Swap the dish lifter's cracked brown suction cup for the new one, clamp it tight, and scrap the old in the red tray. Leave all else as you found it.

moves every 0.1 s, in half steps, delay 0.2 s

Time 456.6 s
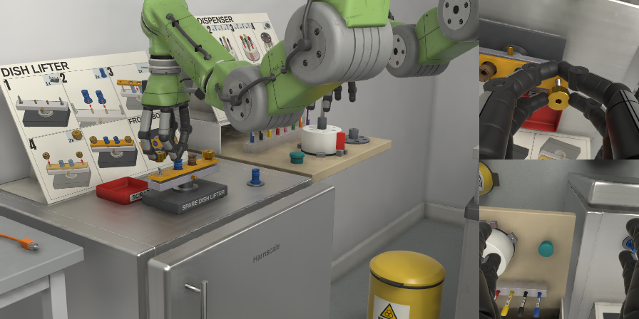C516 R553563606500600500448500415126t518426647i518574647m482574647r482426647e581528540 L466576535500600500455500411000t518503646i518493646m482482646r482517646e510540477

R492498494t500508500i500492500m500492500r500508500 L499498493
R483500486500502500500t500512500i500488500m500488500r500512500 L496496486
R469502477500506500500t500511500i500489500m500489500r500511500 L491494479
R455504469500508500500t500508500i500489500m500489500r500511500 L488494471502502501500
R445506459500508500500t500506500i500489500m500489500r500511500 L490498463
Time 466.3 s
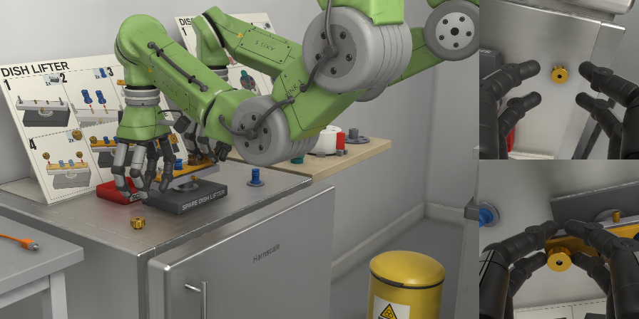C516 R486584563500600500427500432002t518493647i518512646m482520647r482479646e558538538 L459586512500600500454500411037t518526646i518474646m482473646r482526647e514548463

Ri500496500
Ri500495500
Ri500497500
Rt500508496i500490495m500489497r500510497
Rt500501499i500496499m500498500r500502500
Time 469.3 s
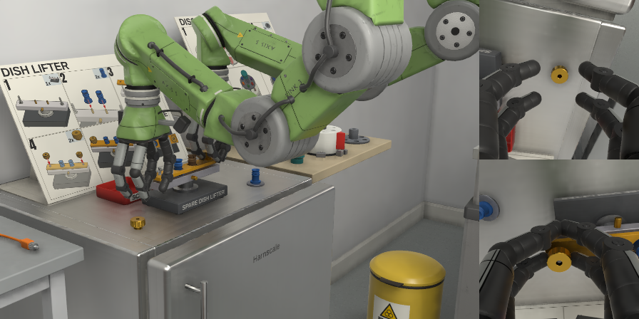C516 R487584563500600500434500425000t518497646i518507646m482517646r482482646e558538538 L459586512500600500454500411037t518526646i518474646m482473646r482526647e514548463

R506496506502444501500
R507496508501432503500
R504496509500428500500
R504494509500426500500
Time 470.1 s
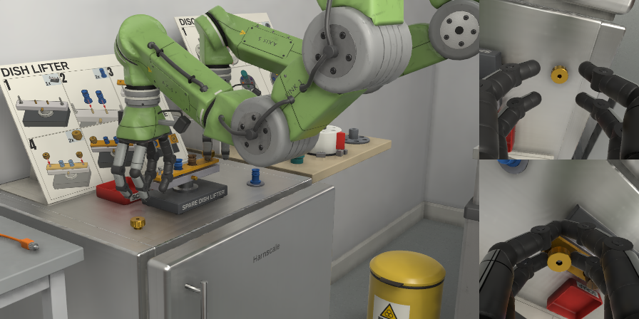C516 R488584567500600500516500401000t518497646i518507646m482517646r482482646e559534539 L459586512500600500454500411037t518526646i518474646m482473646r482526647e514548463

R498496508501426503500
R496496507501426503500
R495496504500426500500e493482505
R494496503500426500500
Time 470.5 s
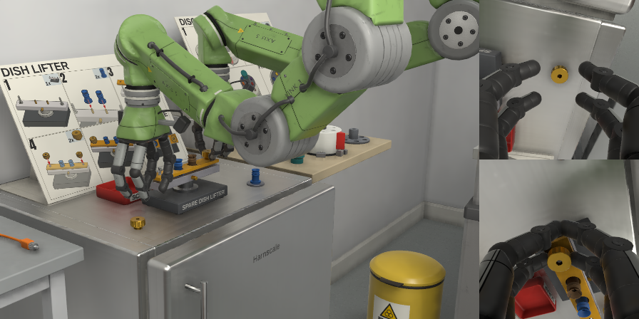C516 R486584569500600500571500429000t518497646i518507646m482517646r482482646e558531540 L459586512500600500454500411037t518526646i518474646m482473646r482526647e514548463

R492496502500428500500
R493496501499428502500
R491496500501426503500
R490496497502426501500
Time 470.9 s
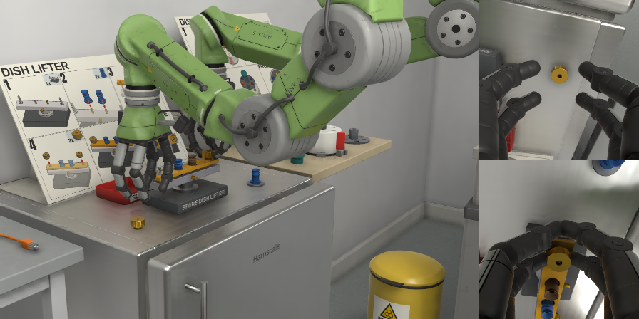C516 R485584570500600500595500470000t518497646i518507646m482516646r482482646e556528541 L459586512500600500454500411037t518526646i518474646m482473646r482526647e514547462

R491496495500426500500
R489498494500426500500
R490498493500426500500
R493498492500426500500e492482502 Le497502501
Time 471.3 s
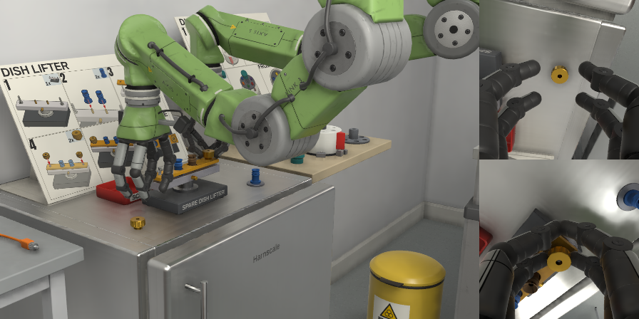C516 R482584570500600500597500525000t518497646i518507646m482517646r482482646e554525541 L459586512500600500454500411037t518526646i518474646m482473646r482526647e514547462

R494498490499426502500
R495498488500428500500
R497496489500440500500
R498496490498454499500
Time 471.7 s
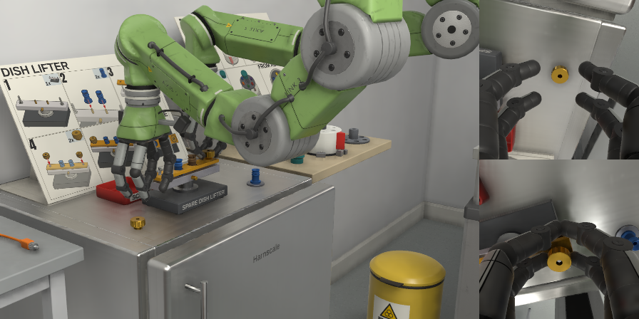C516 R480584569499600500569500573000t518497646i518507646m482517646r482483646e553522541 L459586512500600500454500411037t518526646i518474646m482473646r482526647e514548463

R499496493498474499500
hold
hold
R501498498500500500500
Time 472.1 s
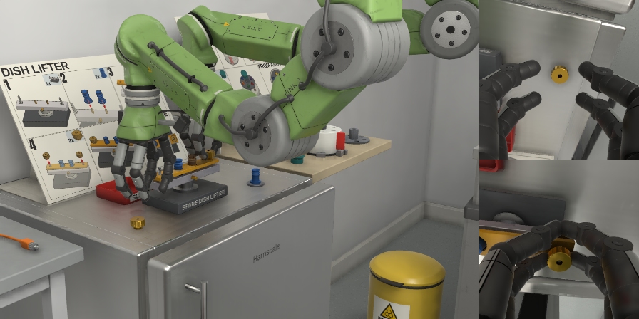C516 R480584568500600500545500589000t518497646i518507646m482517646r482483646e552521541 L459586512500600500454500411037t518526646i518474646m482473646r482526647e514548462

hold
hold
hold
R501498498500500500500
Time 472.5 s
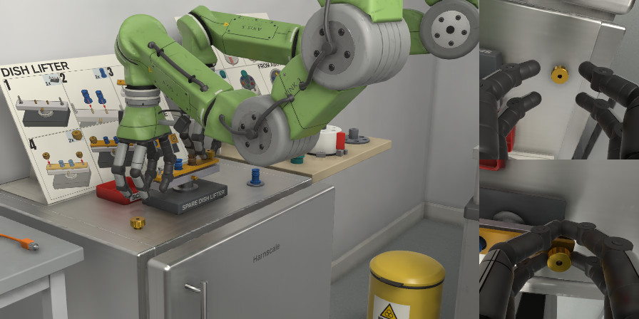C516 R480584568500600500545500589000t518497646i518507646m482517646r482483646e552521541 L459586512500600500454500411037t518526646i518474646m482473646r482526647e514548462

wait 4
Rt500520486i500468478m500468482r500532483
Rt500503495i500487491m500484493r500516493
Rt500484500i500510499m500502500r500499500
Rt500480501i500518501m500507501r500493501
Rm500507500r500493501
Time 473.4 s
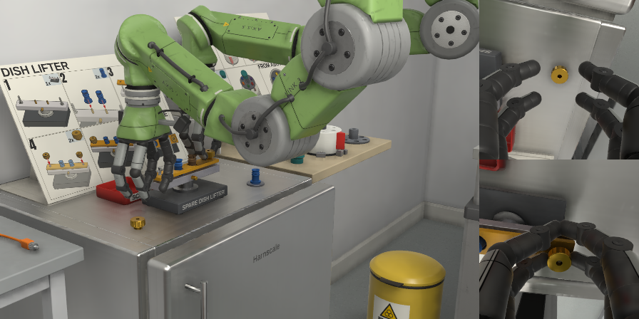C516 R479584568500600500545500589000t518495645i518506645m482518646r482482646e552521541 L459586512500600500454500411037t518526646i518474646m482473646r482526647e514548463

R503500499m500506500r500493501
Rm500503500r500497500
Rm500501500r500499500
Rm500499500r500501500
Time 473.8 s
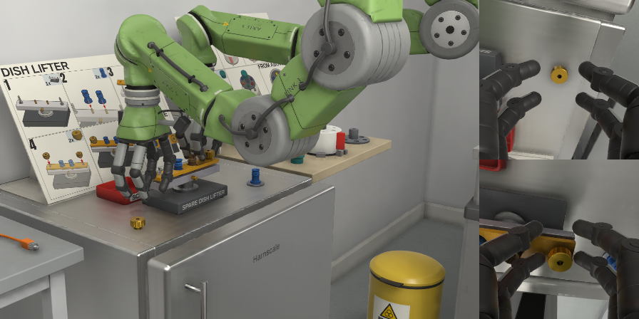C516 R479584568500600500545500589030t518476646i518523647m482525646r482476647e552521541 L459586512500600500454500411037t518526646i518474646m482473646r482526647e514548463

hold
R504498502500518500500
R505496503500544500500
R508498506500570500500
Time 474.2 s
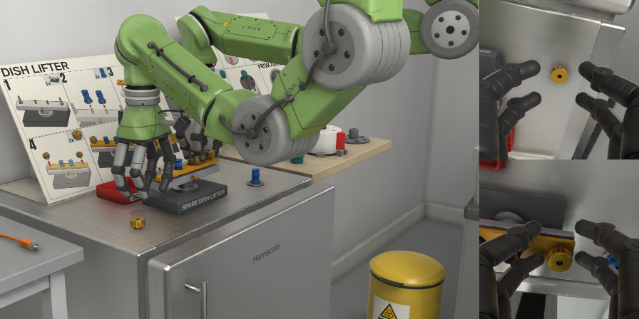C516 R480584568500600500549500587031t518476646i518524647m482524646r482476647e552522541 L459586512500600500454500411037t518526646i518474646m482473646r482526647e514548463

R512500507500592500500
R516500509502604501500r500499500
R520498506502606501500
R520496501500606500500
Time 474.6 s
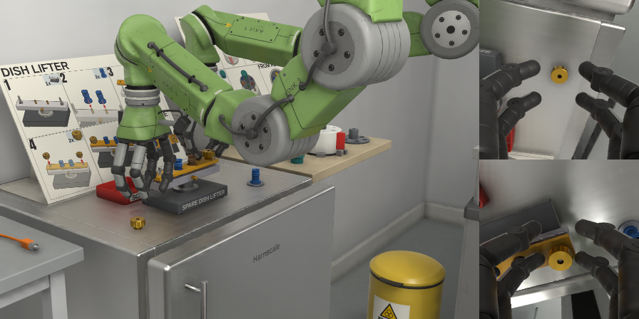C516 R482584570500600500592500540031t518476646i518524647m482524646r482476647e554525541 L459586512500600500454500411037t518526646i518474646m482473646r482526647e514548463

R519500499500606500500
R515500497500604500500
R517498493500604500500
R514496491500606500500
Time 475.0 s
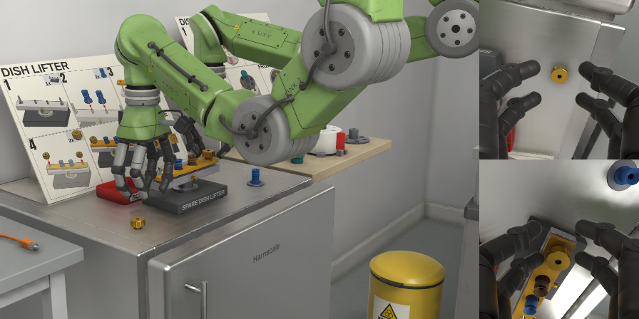C516 R485584570500600500593501463032t518476646i518524647m482524646r482476647e557529540 L459586512500600500454500411037t518526646i518474646m482473646r482526647e514548463

R511498488500606500500e506510497
R509500484498606499500
R505498482498606499500
R503498481500606500500
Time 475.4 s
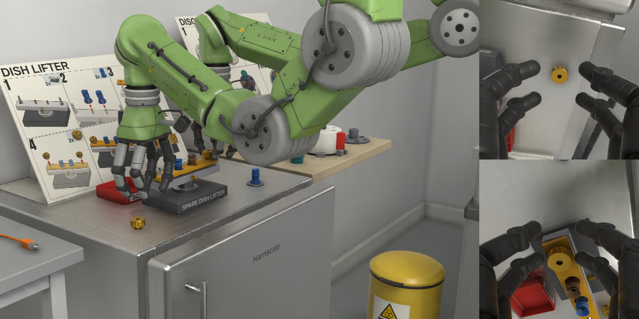C516 R488583568500600500539500408032t518476646i518524647m482524646r482476647e559533539 L459586512500600500454500411037t518526646i518474646m482473646r482526647e514548463

R501500482500606500500
R498500483500606500500
R493496483500606500500
R493498487500596500500
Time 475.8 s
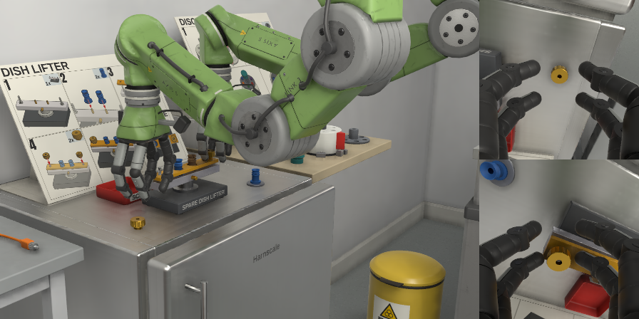C516 R487583564500600500461500408032t518476646i518524647m482524646r482476647e559537538 L459586512500600500454500411037t518526646i518474646m482473646r482526647e514548463

R494500490499578502500
R498500492499550502500
R499498497500520500500
hold
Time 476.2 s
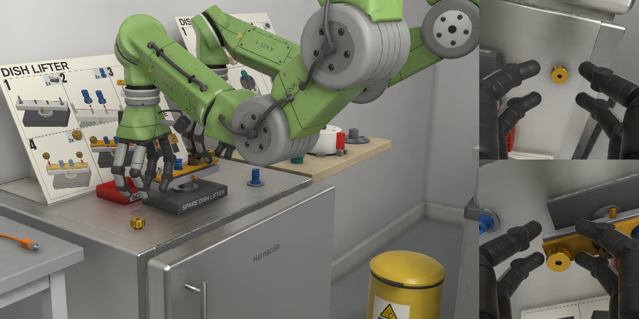C516 R486583562500600500417500444032t518476646i518524647m482524646r482476647e557539538 L459586512500600500454500411037t518526646i518474646m482473646r482526647e514548463

hold
Ri500499500r500501500
Rt500504500i500495500m500496500r500505500
hold
Rt500504500i500495500m500495500r500505500
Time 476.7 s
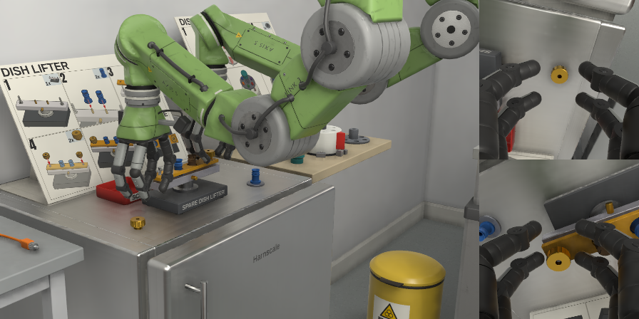C516 R486583562500600500416500446030t518477646i518523647m482524646r482477647e557539538 L459586512500600500454500411037t518526646i518474646m482473646r482526647e514548463

Rt500504500i500495500m500495500r500505500
Rt500504500i500495500m500496500r500501500
Rt500504500i500495500m500499500r500500499
Rt500504500i500495500m500501500r500500499
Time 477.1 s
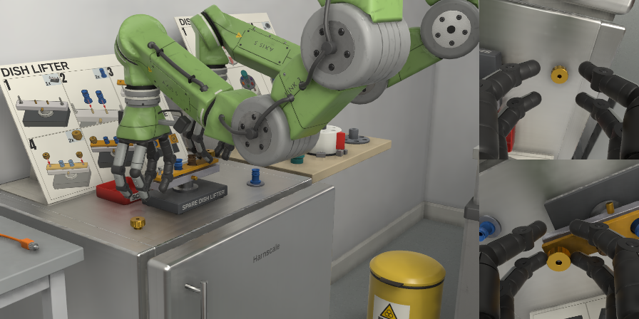C516 R486583562500600500416500446018t518482646i518516647m482519647r482480647e557539538 L459586512500600500454500411037t518526646i518474646m482473646r482526647e514548463

Rt500504501i500495500
Rt500504500i500495500
Rt500505500i500495500r500501500
Rt500506500i500494500r500500501
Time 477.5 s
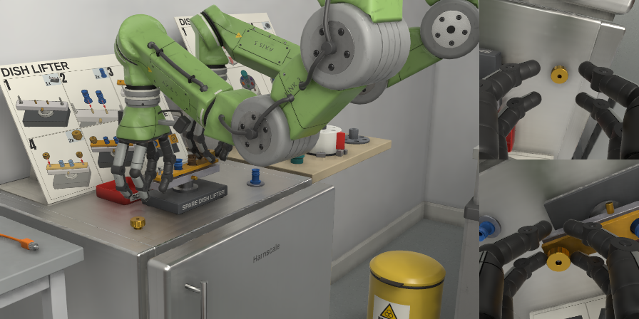C516 R486583562500600500416500446008t518487647i518511647m482520647r482479647e557539538 L459586512500600500454500411037t518526646i518474646m482473646r482526647e514548463

Rt500505500i500495500r500500501
Rt500505500r500500499
Rt500503499i500495498m500494499r500506498
Rt500509496i500486493m500485495r500515495
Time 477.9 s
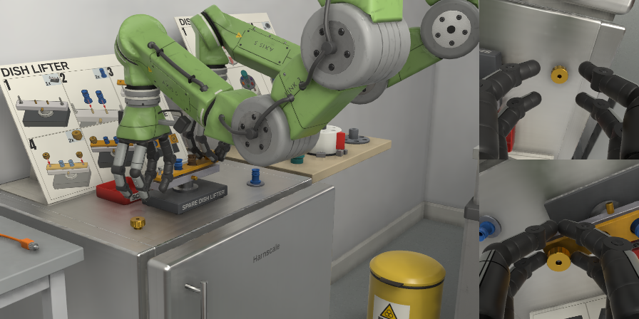C516 R486583562500600500416500446000t518493647i518507647m482520647r482479647e557539538 L459586512500600500454500411037t518526646i518474646m482473646r482526647e514548463

Rt500515492i500477487m500477490r500524491
Rt500518490i500473484m500473488r500528488
hold
Rm500474488
Ri500475485
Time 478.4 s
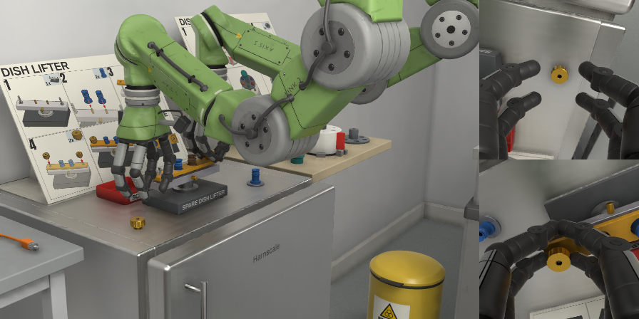C516 R486584562500600500416500446000t518494646i518505646m482517646r482482646e557539538 L459586512500600500454500411037t518526646i518474646m482473646r482526647e514548463

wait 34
R503498499500486500500
R506498501500464500500
R509498505500440500500
R509498509500422500500
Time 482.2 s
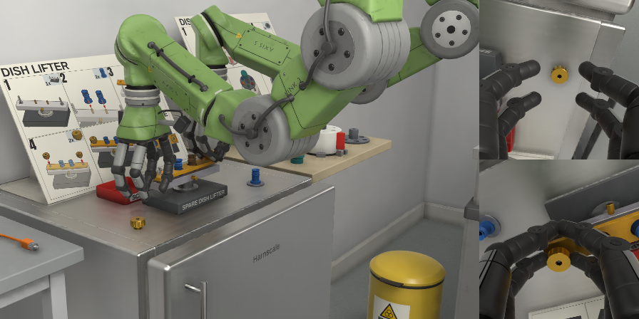C516 R486584562500600500420500439000t518495646i518505646m482517646r482482646e557539538 L459586512500600500454500411037t518526646i518474646m482473646r482526647e514548463

R508498511500412500500
R508498511500408500500e505480503 Le499502502
R503498511500408500500
R501498512500408500500
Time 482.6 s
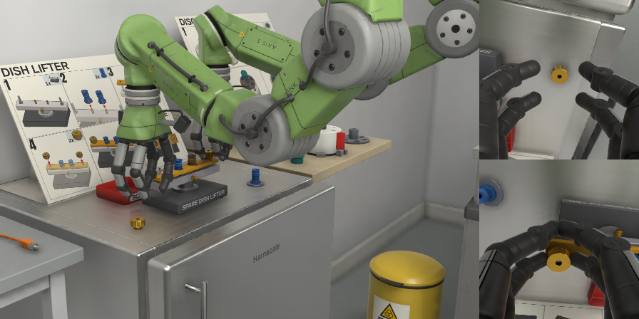C516 R488584565500600500468500405000t518495646i518505646m482517646r482482646e559536538 L459586512500600500454500411037t518526646i518474646m482473646r482526647e514548463

R496498512502410501500
R494498511502410501500
R493498510500408500500
R491500509500408500500
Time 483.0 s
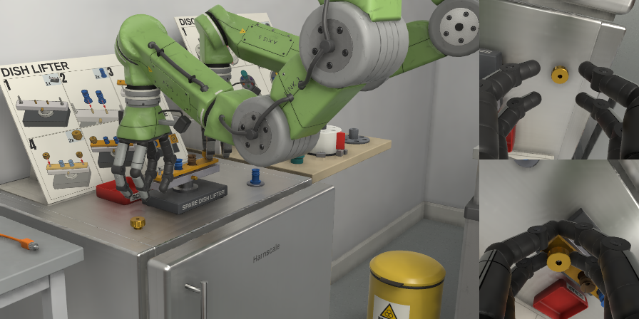C516 R488584568500600500535500406000t518495646i518505646m482517646r482482646e558533539 L459586512500600500454500411037t518526646i518474646m482473646r482526647e514548463

R489500508499408502500
R488498505499408502500
R487498502502410501500
R487496500502410501500
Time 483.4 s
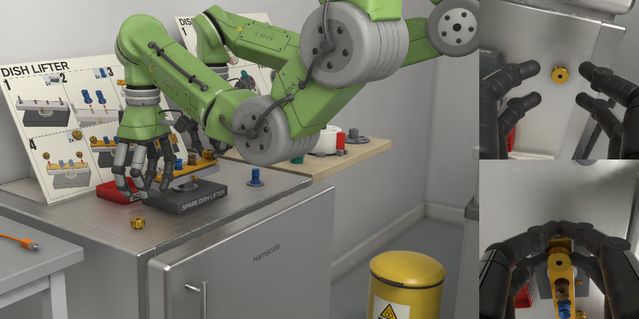C516 R486584570500600499587500450000t518495646i518505646m482517646r482482646e556529541 L459586512500600500454500411037t518526646i518474646m482473646r482526647e514548463

R486496497502408501500e487476502 Le499502502
R487496495500408500500
R489496492500410500500
R488498489500410500500
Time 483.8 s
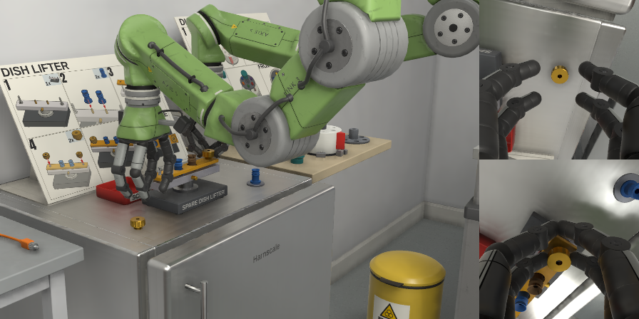C516 R483583571500600500599500516000t518495646i518505646m482517646r482482646e554525541 L459586512500600500454500411037t518526646i518474646m482473646r482526647e514548463

R489498487499410502500
R491498486499408502500
R494498486500418500500
R498498487500434500500
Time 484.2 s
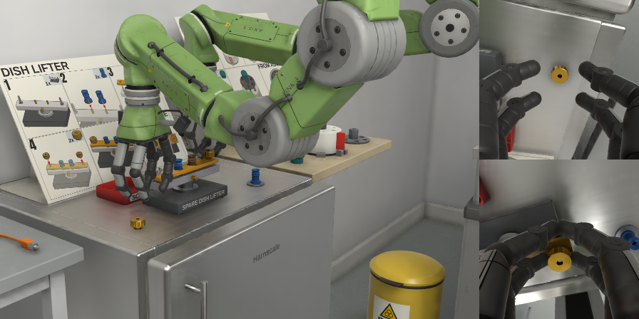C516 R480583569500600500567500575000t518495646i518505646m482517646r482483646e552522541 L459586512500600500454500411037t518526646i518474646m482473646r482526647e514548463

R500498491500458500500
R501498494500482500500
hold
hold
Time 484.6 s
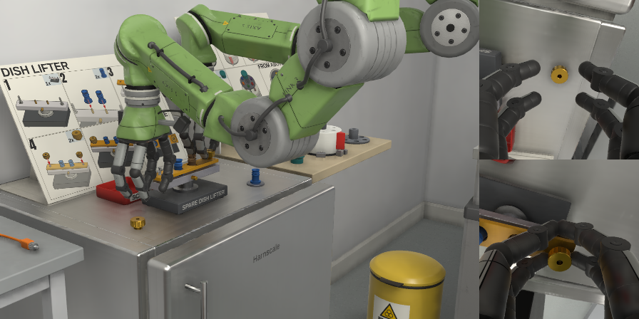C516 R479583567500600500530500595000t518495646i518505646m482518646r482483646e552521541 L459586512500600500454500411037t518526646i518474646m482473646r482526647e514548463

hold
Rt500516491m500474488r500525489
Rt500507495i500486492m500482493r500517493
Rt500492499i500506498m500496498r500503498
R503498499t500483500i500519500m500505500r500494500
R503498499t500484501i500520501m500506500r500493500
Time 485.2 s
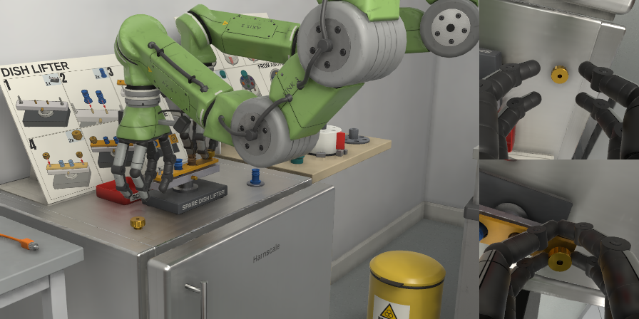C516 R479583567500600500529500596000t518492645i518504645m482519647r482482646e552521541 L459586512500600500454500411037t518526646i518474646m482473646r482526647e514548463

Rm500506500r500493501
Rm500504500r500496501
Rm500501500r500499500
hold
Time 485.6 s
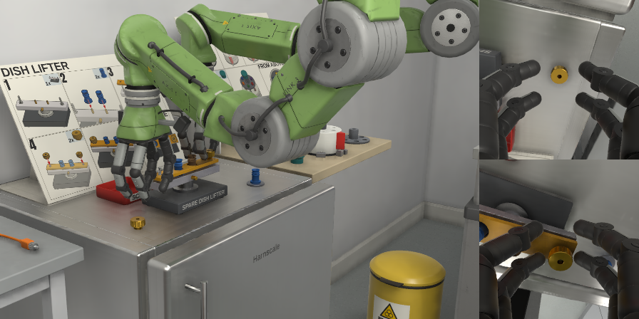C516 R479583567500600500530500595031t518477646i518524646m482525646r482475647e552521541 L459586512500600500454500411037t518526646i518474646m482473646r482526647e514548463

hold
R503498499500506500500
R504498502500530500500
R506498506500558500500
R510498510499584502500
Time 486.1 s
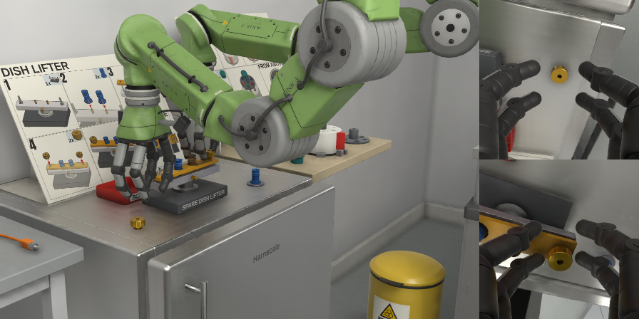C516 R479583567500600500534500594032t518476646i518524646m482525646r482476646e552521541 L459586512500600500454500411037t518526646i518474646m482473646r482526647e514548463

R514498512500602500500
R518500509500610500500
R518498505502610501500
R520500501500612500500e513514498
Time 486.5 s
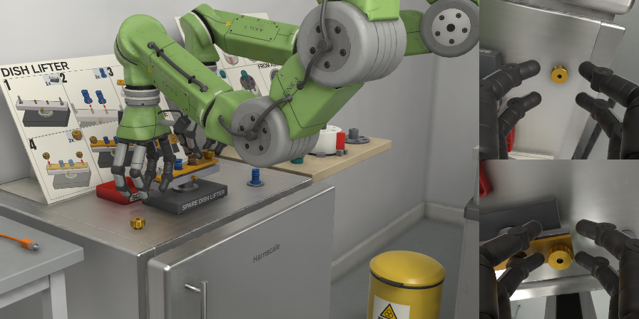C516 R481583570500600500585500553032t518476646i518524646m482525646r482476646e554525541 L459586512500600500454500411037t518526646i518474646m482473646r482526647e514548463

R519500499500612500500
R517500493500610500500
R516500491498610499500
R515500490498612499500
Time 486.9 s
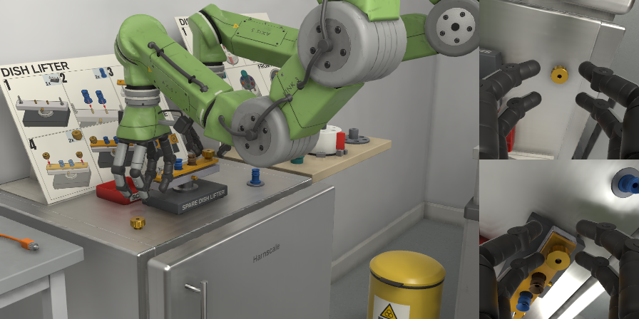C516 R485583570499600500596501473032t518476646i518524646m482525646r482476646e557529540 L459586512500600500454500411037t518526646i518474646m482473646r482526647e514548463

R513502489500612500500
R509502487500612500500
R507500483498610499500
R502500483498610499500
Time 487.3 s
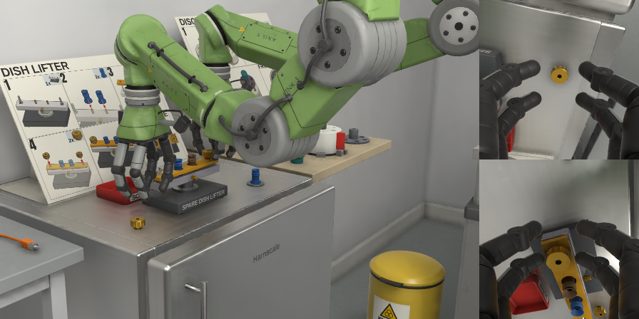C516 R487584568499600500544501410032t518476646i518524646m482525646r482476646e559533539 L459586512500600500454500411037t518526646i518474646m482473646r482526647e514548463

R496500482500610500500
R493500483500610500500
R493500483500606500500
R494498490500592500500
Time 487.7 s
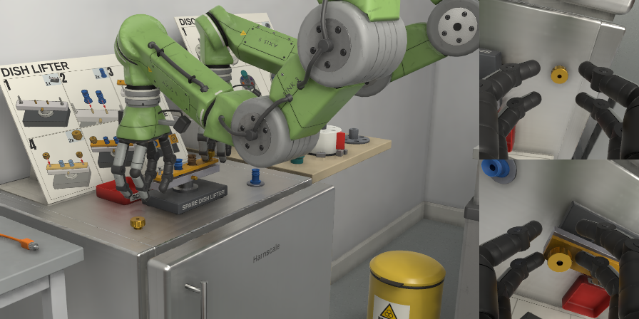C516 R487584565499600500464500407032t518476646i518524646m482525646r482476646e558538538 L459586512500600500454500411037t518526646i518474646m482473646r482526647e514548463

R495500493498568499500
R497498496498538499500
R501498498
hold
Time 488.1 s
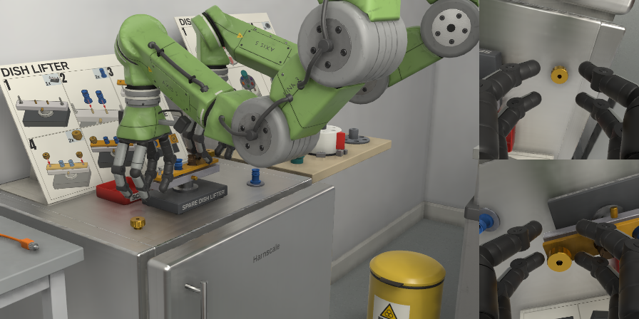C516 R486584562500600500417500444032t518476646i518524646m482524646r482476646e557540538 L459586512500600500454500411037t518526646i518474646m482473646r482526647e514548463

hold
hold
hold
Rt500505500i500496500m500495500r500504500
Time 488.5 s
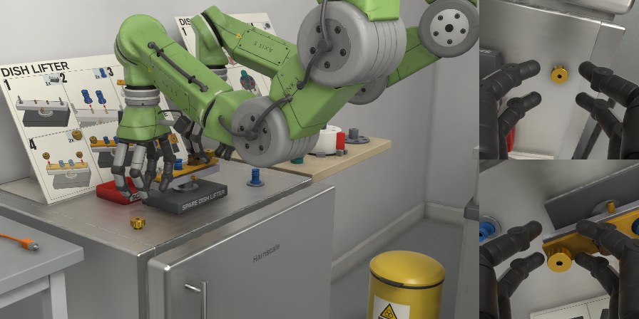C516 R486584562500600500416500446032t518476646i518524646m482524646r482476646e557540538 L459586512500600500454500411037t518526646i518474646m482473646r482526647e514548463

hold
Ri500496500r500504500
Rt500504500i500496500m500495500r500504500
Rt500504500i500496500m500495500r500504500
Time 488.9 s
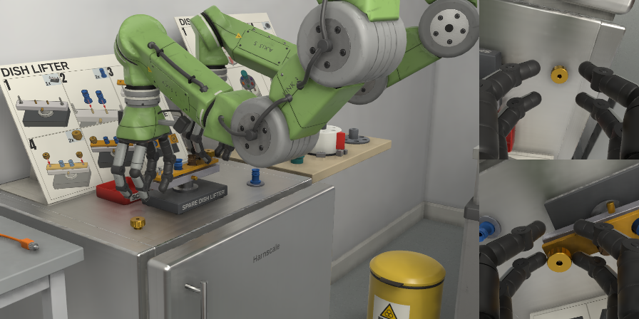C516 R486584562500600500416500446024t518481646i518521646m482520646r482479646e557540538 L459586512500600500454500411037t518526646i518474646m482473646r482526647e514548463

Rt500504500i500496500m500500501r500504500
Rt500504500i500496500m500501500r500499500
Rt500504500i500496500
Rt500504500i500496500m500500499
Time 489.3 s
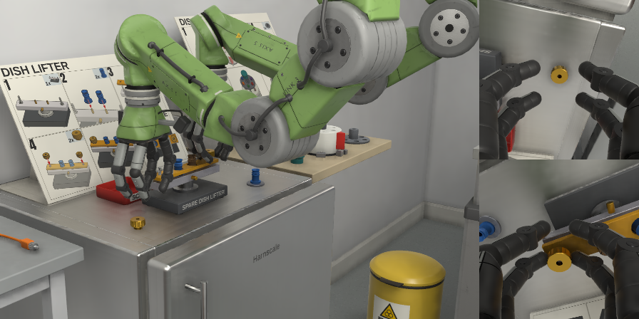C516 R486584562500600500416500446015t518486646i518517646m482520647r482481647e557540538 L459586512500600500454500411037t518526646i518474646m482473646r482526647e514548463

Rt500504500i500496500
Rt500504500i500495500
Rt500504500
Rt500504500i500495500
